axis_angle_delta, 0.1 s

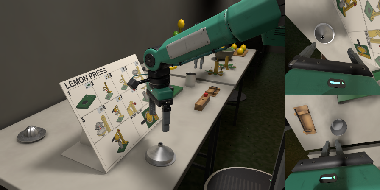R 425 -151 113, 0 -1 -100, 100 -7 0, 20. L 402 551 117, -2 -2 -100, 68 -74 0, 110. Base. Camera 158 1221 500, 38 -84 -39, -91 -41 0

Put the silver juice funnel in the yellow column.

right position: 3.5 -3.7 3.8; rotation: 0.16 -0.98 -0.15 0.4
left position: -1.9 3.3 -2.4; rotation: 0.19 -0.27 0.94 3.7
base: 0.0 0.0 0.0
